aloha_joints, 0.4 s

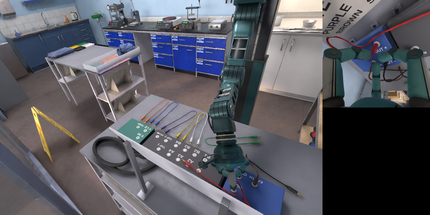R joints -11 51 49 24 -55 164, 695 187 935, 5 25 -97, -90 -41 -15, 20, tips 0 -21 136, 12 7 134, -17 10 137. Torso joints 696. Base. Camera 1043 224 1503, -59 -54 -60, -59 79 -12
[-0.184, 0.882, 0.849, 0.419, -0.957, 2.859, 0.13, 0.000, -0.021, 0.136, 0.012, 0.007, 0.134, -0.017, 0.010, 0.137, 0.696, 0.000, 0.000, 0.000]

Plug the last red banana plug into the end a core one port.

[-0.232, 0.986, 0.806, 0.204, -1.127, 2.808, 0.17, 0.000, -0.020, 0.136, 0.017, 0.010, 0.136, -0.018, 0.011, 0.137, 0.696, 0.000, 0.000, 0.000]
